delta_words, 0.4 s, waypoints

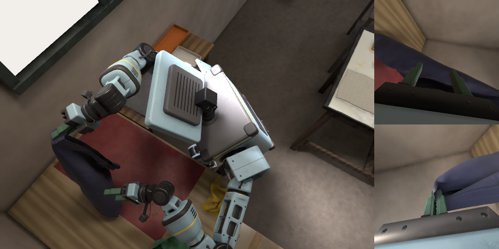R -403 733 318, -84 34 -43, 30 94 16, 3. L -285 1010 187, -95 32 2, -31 -94 11, 68. Base. Camera 1364, 0 90 44, 100 0 0

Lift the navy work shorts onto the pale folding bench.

R left 19 down 7 away 3 cw 11 close 3 L right 52 down 16 away 23 tipaway 8 cw 10 tipleft 1 open 16 B500500500
